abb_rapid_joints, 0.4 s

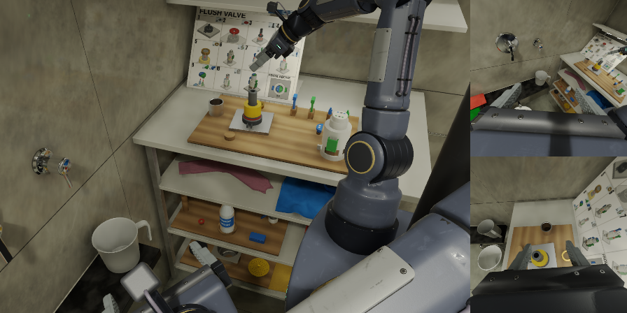R joints 37 6 -11 94 34 45 103, 443 -523 212, 68 6 -73, 8 -100 0, 69. L joints 43 -25 -7 124 50 77 80, 309 285 294, 68 -59 -44, -59 -79 17, 110. Torso joints 505. Base. Camera 116 498 707, 29 -72 -63, -93 -36 -1
T_ROB_R: MoveAbsJ [37.4,6.3,-11.1,93.6,33.7,45.1,102.8], vmax, fine, tool0;
T_ROB_R: g_MoveTo 69.0;
T_ROB_L: MoveAbsJ [43.5,-25.0,-6.9,123.7,50.1,76.8,80.5], vmax, fine, tool0;
T_ROB_L: g_MoveTo 110.0;
Set_torso [505.1];
Set_base [0.0,0.0,0.0];

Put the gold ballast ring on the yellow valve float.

T_ROB_R: MoveAbsJ [43.4,17.3,-11.3,92.8,44.1,39.2,89.7], vmax, fine, tool0;
T_ROB_R: g_MoveTo 58.2;
